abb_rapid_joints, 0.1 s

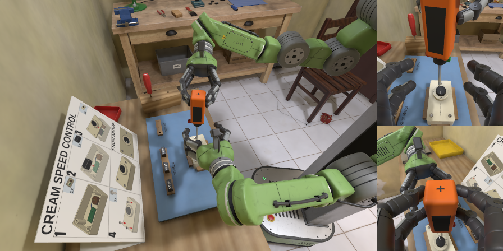R joints -4 20 66 24 104 -116 58, 612 67 292, 1 91 -42, 100 -1 0, 35, tips 18 -24 146, 18 26 146, -18 26 146, -18 -24 146. L joints 19 -4 64 47 109 -116 55, 593 124 207, 32 -88 -34, -94 -34 0, 75, tips 18 46 147, 18 -45 147, -18 -45 147, -18 45 147. Torso joints 705. Base. Camera 592 468 655, 8 -64 -77, -99 -11 -2
T_ROB_R: MoveAbsJ [-3.9,20.3,66.2,23.6,103.8,-115.9,58.4], vmax, fine, tool0;
T_ROB_R: g_MoveTo 34.7;
T_ROB_R: Set_thumb [18.4,-24.3,146.0];
T_ROB_R: Set_index [18.4,26.4,146.2];
T_ROB_R: Set_middle [-18.4,26.4,146.2];
T_ROB_R: Set_ring [-18.4,-24.4,146.1];
T_ROB_L: MoveAbsJ [19.0,-4.2,64.3,47.0,109.4,-116.5,55.1], vmax, fine, tool0;
T_ROB_L: g_MoveTo 75.1;
T_ROB_L: Set_thumb [18.4,45.9,147.0];
T_ROB_L: Set_index [18.4,-45.2,146.8];
T_ROB_L: Set_middle [-18.4,-45.2,146.8];
T_ROB_L: Set_ring [-18.4,45.1,146.8];
Set_torso [705.0];
Set_base [0.0,0.0,0.0];

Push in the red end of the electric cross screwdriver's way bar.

T_ROB_R: MoveAbsJ [-3.9,20.2,66.3,23.6,103.9,-116.0,58.4], vmax, fine, tool0;
T_ROB_R: g_MoveTo 20.1;
T_ROB_R: Set_thumb [18.4,12.4,126.7];
T_ROB_R: Set_index [18.4,-23.8,114.8];
T_ROB_R: Set_middle [-18.4,-24.5,115.2];
T_ROB_R: Set_ring [-18.4,24.6,115.7];
T_ROB_L: MoveAbsJ [18.1,-4.2,63.8,47.2,108.4,-115.2,54.4], vmax, fine, tool0;
T_ROB_L: g_MoveTo 75.8;
T_ROB_L: Set_thumb [18.4,45.8,147.0];
T_ROB_L: Set_index [18.4,-46.1,146.8];
T_ROB_L: Set_middle [-18.4,-46.1,146.8];
T_ROB_L: Set_ring [-18.4,46.0,146.9];
Set_base [-0.1,0.1,0.0];
